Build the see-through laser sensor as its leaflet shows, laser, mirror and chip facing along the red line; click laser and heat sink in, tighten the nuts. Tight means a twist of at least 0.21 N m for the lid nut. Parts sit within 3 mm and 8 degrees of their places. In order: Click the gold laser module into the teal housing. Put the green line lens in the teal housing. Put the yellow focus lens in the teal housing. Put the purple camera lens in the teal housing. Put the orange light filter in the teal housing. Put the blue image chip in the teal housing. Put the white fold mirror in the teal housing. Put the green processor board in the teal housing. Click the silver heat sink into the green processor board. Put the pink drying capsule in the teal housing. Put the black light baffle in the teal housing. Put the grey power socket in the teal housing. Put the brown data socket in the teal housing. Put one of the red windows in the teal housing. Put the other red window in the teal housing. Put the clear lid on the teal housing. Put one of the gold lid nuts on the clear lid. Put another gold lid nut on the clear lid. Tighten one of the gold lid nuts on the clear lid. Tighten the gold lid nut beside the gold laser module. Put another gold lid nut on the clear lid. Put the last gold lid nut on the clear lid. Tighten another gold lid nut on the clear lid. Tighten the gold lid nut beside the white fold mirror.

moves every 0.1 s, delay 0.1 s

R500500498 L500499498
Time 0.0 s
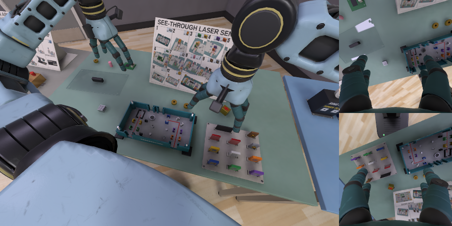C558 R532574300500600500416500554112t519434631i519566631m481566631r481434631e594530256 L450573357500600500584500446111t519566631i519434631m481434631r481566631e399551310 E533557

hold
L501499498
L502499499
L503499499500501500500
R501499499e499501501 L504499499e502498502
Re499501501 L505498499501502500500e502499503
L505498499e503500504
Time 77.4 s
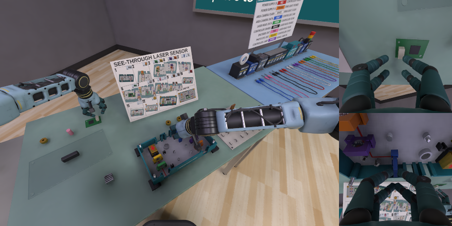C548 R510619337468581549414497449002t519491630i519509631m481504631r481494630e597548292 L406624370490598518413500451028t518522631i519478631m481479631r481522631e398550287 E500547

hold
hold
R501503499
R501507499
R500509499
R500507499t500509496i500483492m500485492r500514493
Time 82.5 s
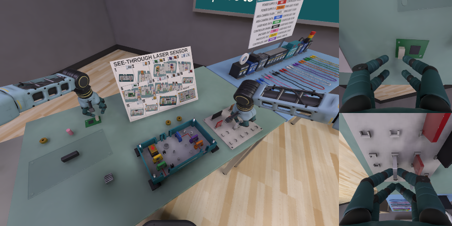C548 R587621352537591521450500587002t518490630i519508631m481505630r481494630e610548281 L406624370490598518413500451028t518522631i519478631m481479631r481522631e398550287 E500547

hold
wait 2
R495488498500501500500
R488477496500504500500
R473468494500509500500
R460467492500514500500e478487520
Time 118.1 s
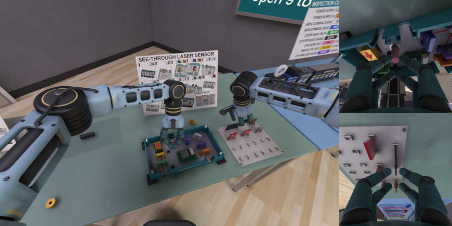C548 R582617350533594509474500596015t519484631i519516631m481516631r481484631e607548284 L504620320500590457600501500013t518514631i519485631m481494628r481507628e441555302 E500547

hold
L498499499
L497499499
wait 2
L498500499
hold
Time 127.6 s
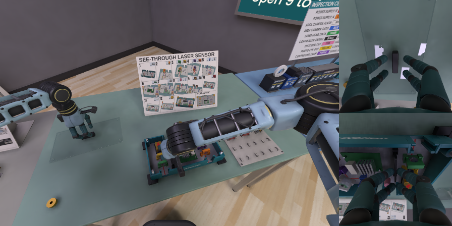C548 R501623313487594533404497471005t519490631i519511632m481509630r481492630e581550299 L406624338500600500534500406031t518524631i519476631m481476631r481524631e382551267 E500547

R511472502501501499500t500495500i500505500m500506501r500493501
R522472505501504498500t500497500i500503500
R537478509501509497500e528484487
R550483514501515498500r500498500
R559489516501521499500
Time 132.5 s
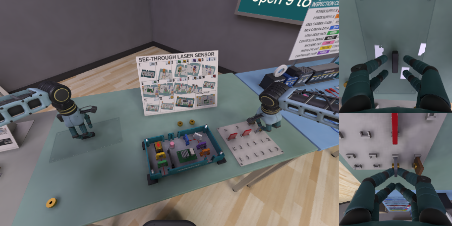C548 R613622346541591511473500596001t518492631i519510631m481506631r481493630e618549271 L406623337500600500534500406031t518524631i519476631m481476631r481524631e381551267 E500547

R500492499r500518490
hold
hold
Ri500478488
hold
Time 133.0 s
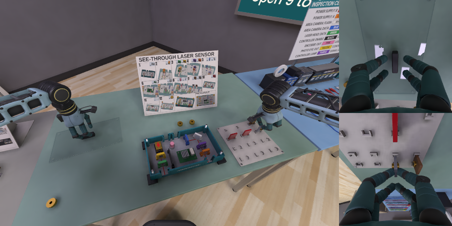C548 R613620346541591511473500596000t518493631i519509631m481505630r481494630e618549271 L406623337500600500534500406031t518524631i519476631m481476631r481524631e381551266 E500547

R500499499
hold
R498492498
R495479498
R484467497
R469462496
R454464494
R442471493
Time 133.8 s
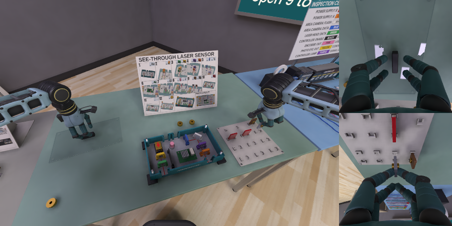C548 R608612345540591512473500596000t518493631i519509631m481505630r481494630e618547270 L406623337500600500534500406031t518524631i519476631m481476631r481524631e381551267 E500547

R435478492e481488524
R432484492e477490528
R431489491e473490530
R430492491e470493531
R430494491499501501500e465492532
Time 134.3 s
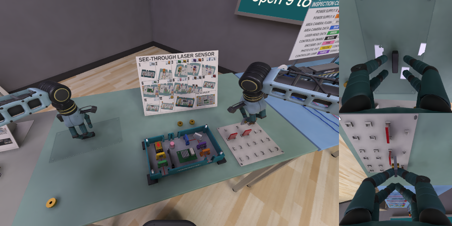C548 R586603343541591512473500596000t518493631i519509631m481505630r481494630e611543279 L406623337500600500534500406031t518524631i519476631m481476631r481524631e381551267 E500547

R429495491
R429496491
R429498490
R430499491
R430501491
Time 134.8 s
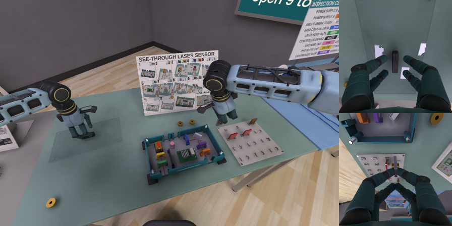C548 R554601339541591511474500596000t518493631i519509631m481505630r481494630e596540292 L406623337500600500534500406031t518524631i519476631m481476631r481524631e382551266 E500547

R430502491500500502500i499478488e446501522
R430504490i499478488
R431505490i499478488
R432507491i499478488
R437510492i498478488
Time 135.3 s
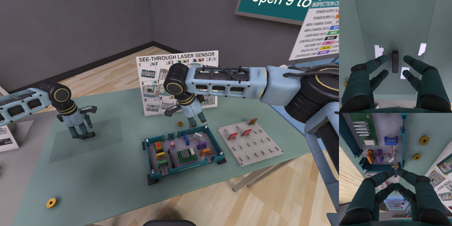C548 R528602336540591510474501597000t518493631i519509631m481505630r481494630e574541301 L406623337500600500534500406031t518524631i519476631m481476631r481524631e382551266 E500547

R444513493i498478488
R456516494502499501500i498478488e457510500
R468518494504499502500i498478488e470508499
R480516496i498478488
R491510497503500502500i498478488
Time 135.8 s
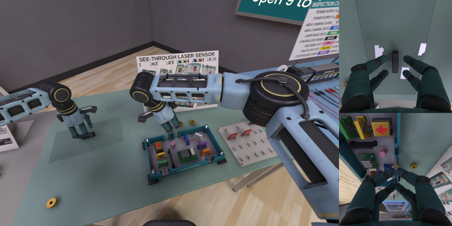C548 R505606334540591511474500597000t518493631i519509631m481505630r481494630e554546302 L406623337500600500534500406031t518524631i519476631m481476631r481524631e382551266 E500547

R497505499i498478488
Ri498478488
R501500499i498478488
Ri498478488m500482490
Ri498478488
R502501499501499501500i498478488
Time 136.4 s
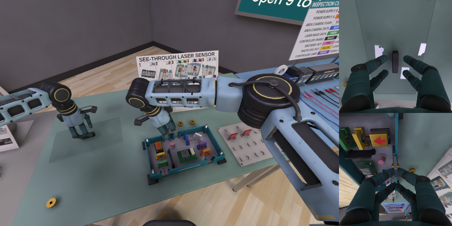C548 R501610333538591514474497596000t518493631i519509631m481505630r481494630e552547302 L406623337500600500534500406031t518524631i519476631m481476631r481524631e382551266 E500547

R502504499502499501500t501513494i498478488
R502508499i498478488
R502509499i498478488
R501507499i498478488
Ri498478488
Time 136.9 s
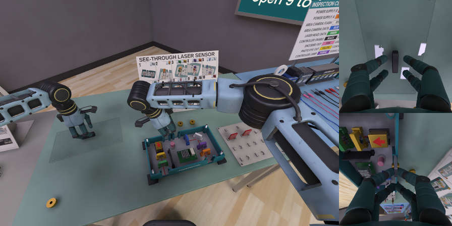C548 R501612333538591515473495596000t519493631i519509631m481505630r481494630e553548302 L406623337500600500534500406031t518524631i519476631m481476631r481524631e382551266 E500547

Ri498478488
R501500499i498478488
Ri498478488
Ri498478488
Ri498478488
Ri498478488
R502499499i498478488
Ri498478488
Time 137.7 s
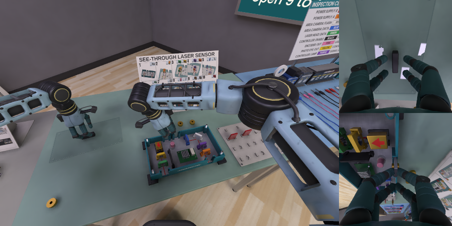C548 R501613333538591515473495596000t519493631i519509631m481505630r481494630e552548302 L406623337500600500534500406031t518524631i519476631m481476631r481524631e382551266 E500547

Ri498478488
Ri498478488
Ri498478488
Ri498478488
Ri498478488
R501505499i498478488
R501515499i498478488
R501522499i498478488
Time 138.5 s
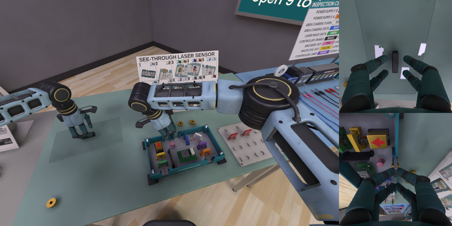C548 R501613333537591515473495596000t519493631i519509631m481505630r481494630e553548302 L406623337500600500534500406031t518524631i519476631m481476631r481524631e382551266 E500547

R501523499i498478488
R501518499i498478488
R501512498i498478488
Rt500507497i499488495m500491495r500509496
Rt500499500i500499500m500501500r500501500
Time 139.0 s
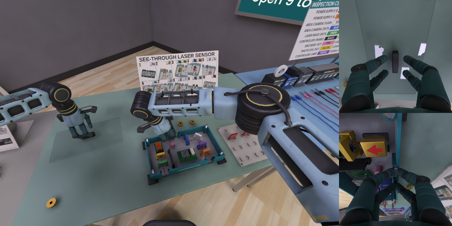C548 R501621333538591515473495596000t519493631i519509631m481505630r481494630e552553302 L406623337500600500534500406031t518524631i519476631m481476631r481524631e382551266 E500547

R501500499t500498500i500502500m500502500r500498500
Rt500496500i500504500m500504500r500496500
R501493499t500495500i500505499m500506500r500495500
R501482499t500495500m500506500r500495500
R507473500499500500500t500495500i500505500m500507501r500493501
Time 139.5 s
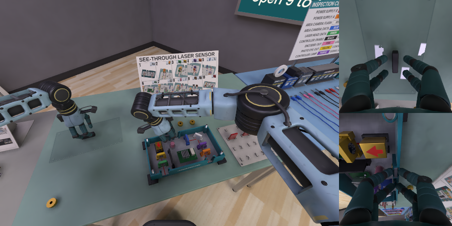C548 R501622333537591515473495596007t519489631i519512632m481508630r481491630e552553302 L406623337500600500534500406031t518524631i519476631m481476631r481524631e382551266 E500547

R517470503496500499500i500503500e511483501
R533474507495500498500m500504500
R549480510
R561486512
R568491514
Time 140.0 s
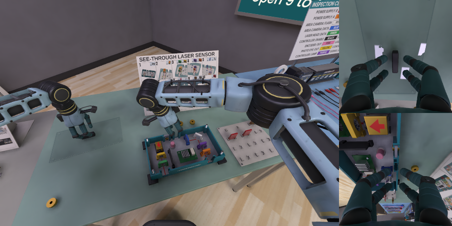C548 R507612335538592512473498596017t519483631i519517631m481516631r481484631e560547303 L406623337500600500534500406031t518524631i519476631m481476631r481524631e382551267 E500547

R571494514e554492491
R572496515500501499500
R572497514
R572498514
R572498514
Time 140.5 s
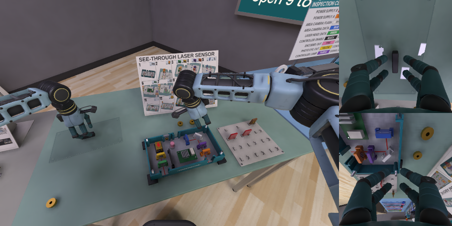C548 R534609341539591512473499596018t519483631i519517631m481517631r481484631e582544299 L406623337500600500534500406031t518524631i519476631m481476631r481524631e382551266 E500547

R572499514e539498480
R572500515500500499500
R572501515
R571502515
R572503514
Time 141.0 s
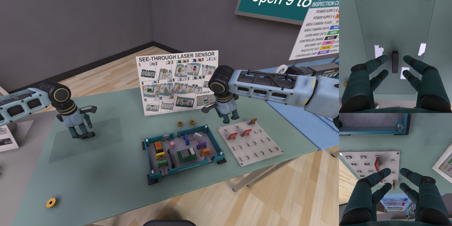C548 R566609348539591511473500596018t519483631i519517631m481517631r481484631e599543290 L406623337500600500534500406031t518524631i519476631m481476631r481524631e381551266 E500547

R571504514e521504483
R571505514501501498500e517504485
R566506513e513504488
R559509512e509504491
R548512510
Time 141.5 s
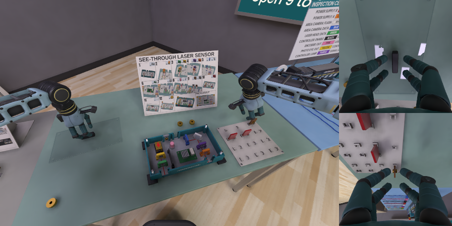C548 R595611354540591511474500596018t519483631i519517631m481517631r481484631e609545282 L406623337500600500534500406031t518524631i519476631m481476631r481524631e381551266 E500547

R536515507
R523514504
hold
R504504500
hold
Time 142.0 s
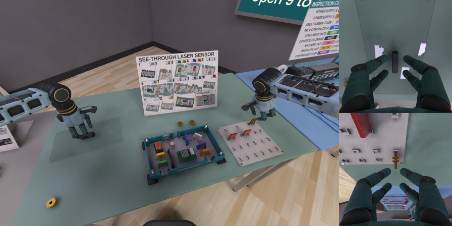C548 R610616358541591511474500597018t519483631i519517631m481517631r481484631e610548280 L406623337500600500534500406031t518524631i519476631m481476631r481524631e381551266 E500547

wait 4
R499499499
hold
hold
hold
R499506499
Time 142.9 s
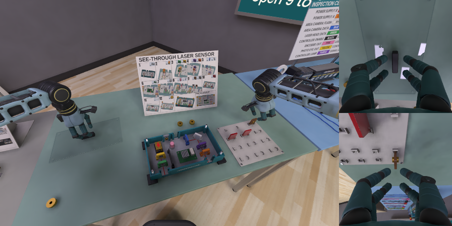C548 R610617358541591511474500597018t519483631i519517631m481517631r481484631e611548280 L406623337500600500534500406031t518524631i519476631m481476631r481524631e381551266 E500547

R499513499t500505500i500494500m500496500r500505500
R499516499500499500500
R500514499t500505500i500494500m500496500r500505500
R500508499t500505500i500494500m500496500r500505500
Rt500505500i500494500m500496500r500505500
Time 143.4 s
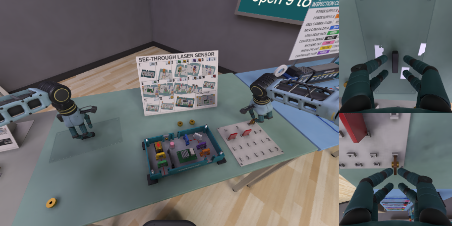C548 R610621358541590511473500596006t519488631i519511631m481513631r481488631e610549281 L406623337500600500534500406031t518524631i519476631m481476631r481524631e381551266 E500547

Rt500505500i500494500m500496500r500505500
Rt499500500i500499500m500496501r500505500
R500501499t500499499i500500499m500496500
R500501499m500495500
Rt500507498i500489496m500493497r500507497
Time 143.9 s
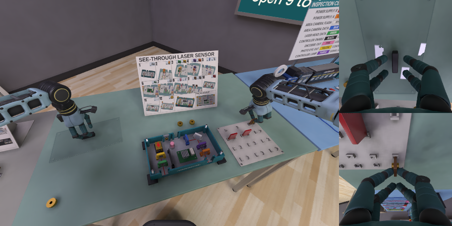C548 R610622358541591512473500596004t519490631i519510632m481508632r481494632e610550281 L406623337500600500534500406031t518524631i519476631m481476631r481524631e381551267 E500547

R500499499t500513496i500481492m500486493r500515492
R500495499t500516493i500476488m500481488r500521487
R500492499r500520488
hold
Rm500482490
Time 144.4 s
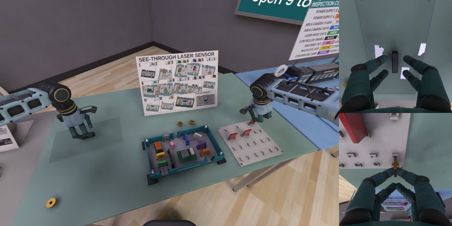C548 R609621358541591512473500596000t519492631i519508632m481506630r481496631e610550281 L406623337500600500534500406031t518524631i519476631m481476631r481524631e381551266 E500547

R500498498
hold
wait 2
R494487498
R486476496
R471468493
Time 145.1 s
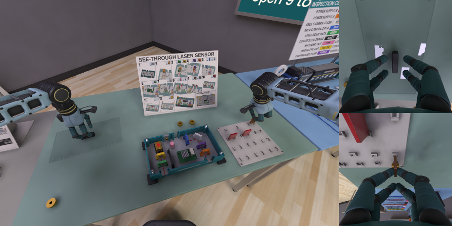C548 R608618357541591512473500596000t519492631i519508632m481506630r481496631e610549281 L406623337500600500534500406031t518524631i519476631m481476631r481524631e381551266 E500547

R458468489
R446472487e489487510
R439477486499500501500e485486513
R435481486
R433484485
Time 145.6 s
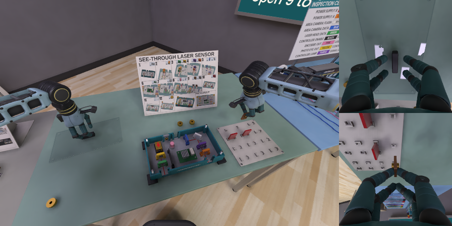C548 R592608354541591512473499596000t519492631i519508632m481506630r481496631e608544282 L406623337500600500534500406031t518524631i519476631m481476631r481524631e381551267 E500547

R433487484
R432489484
R432491484e467493522
R432493484
R432494484
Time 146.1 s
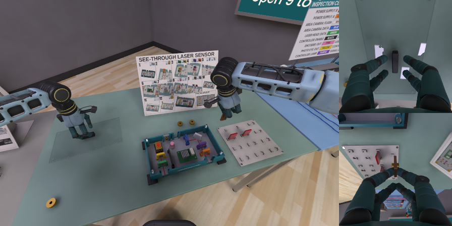C548 R562602348540591512473500596000t519492631i519508632m481506630r481496631e598541290 L406623337500600500534500406031t518524631i519476631m481476631r481524631e381551266 E500547

R432496484
R432497484
R433500484e452500517
R434502484500499502500
R437506484
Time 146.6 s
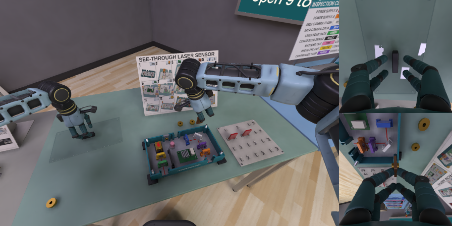C548 R534601342540591511473500596000t519492631i519508632m481506630r481496631e581540298 L406623337500600500534500406031t518524631i519476631m481476631r481524631e382551266 E500547

R444511486
R454516488500500501500
R467521492501500501500
R480522494
R490517497
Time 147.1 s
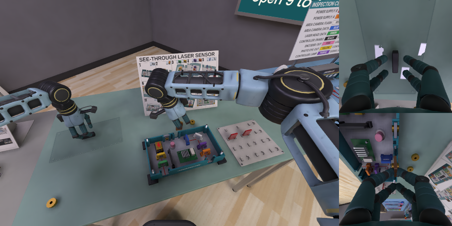C548 R515606337540591511473500596000t519492631i519508632m481506630r481496631e564544302 L406623337500600500534500406031t518524631i519476631m481476631r481524631e382551266 E500547

hold
R500503499501500501500
hold
hold
hold
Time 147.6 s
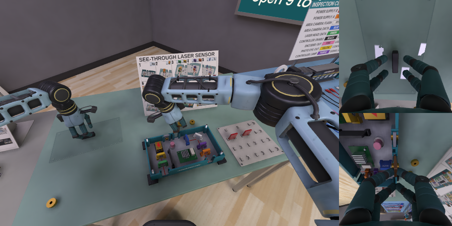C548 R512610337539591512472499596000t519492631i519508632m481506630r481496631e561546303 L406623337500600500534500406031t518524631i519476631m481476631r481524631e382551266 E500547

hold
hold
R502499499
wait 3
R501502498501499500500
R501504498502498501500
R502508498e501499500
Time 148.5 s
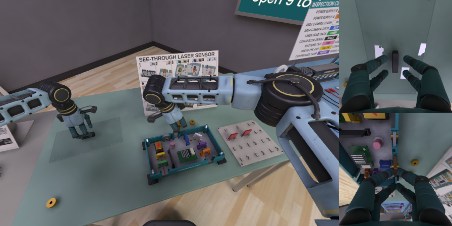C548 R512610337539591513472498596000t519492631i519508632m481506630r481496631e562546302 L406623337500600500534500406031t518524631i519476631m481476631r481524631e382551266 E500547

R502509498e500500500
R502507499501500500500e498500500
Re499502500
R501501499 L501499499
hold
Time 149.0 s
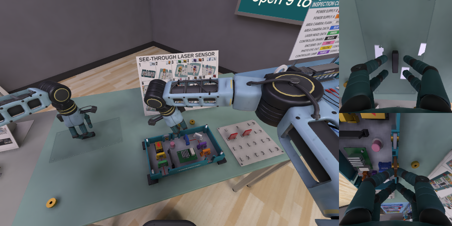C548 R512613337538591515471496596000t519492631i519508632m481506630r481496631e562546302 L406623337500600500534500406031t518524631i519476631m481476631r481524631e382551266 E500547

hold
hold
R501510499
R501519499
R501524499
R501521499
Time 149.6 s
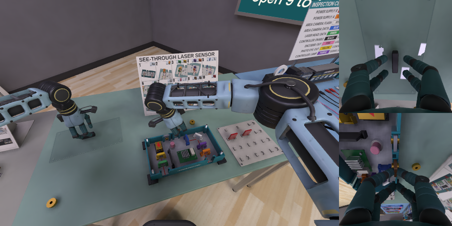C548 R512616337538591515471497596000t519492631i519508632m481506630r481496631e562548303 L406623337500600500534500406031t518524631i519476631m481476631r481524631e382551266 E500547

R501515499
R501509498t500510495i500482491m500486493r500515492
Rt500504499i500494498m500495498r500505498
R501500499t500499500i500501500m500501500r500499500
Rt500497500i500503500m500503500r500497500
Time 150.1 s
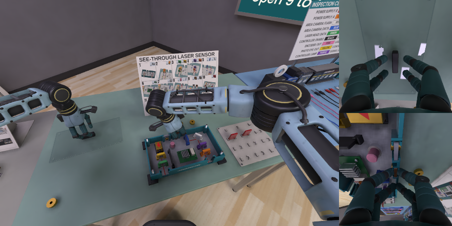C548 R512622337538591515471496596001t519492631i519509632m481507630r481495631e561551303 L406623337500600500534500406031t518524631i519476631m481476631r481524631e382551266 E500547

R501497499t500495500i500505500m500505500r500495500
R501488499t500494500i500506499m500505500r500492500
R503477499m500505500r500492500
R512470499498500499500t500496500i500504499m500505500r500493500
R525470499497500499500m500504500
